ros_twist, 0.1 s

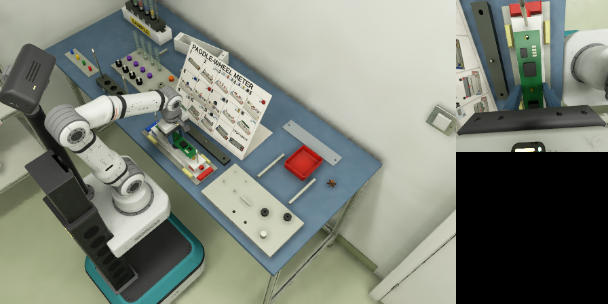R 304 -5 70, 0 0 -100, -100 0 0, 43. Base. Camera -207 -819 1356, 39 40 -83, 72 -69 0

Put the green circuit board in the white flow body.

twist: {linear: {x: 0.001, y: 0.002, z: -0.021}, angular: {x: 0.00, y: 0.00, z: 0.00}}
gripper: {position: 0.033}
cmd_vel: {linear: {x: 0.000, y: 0.000}, angular: {z: 0.00}}
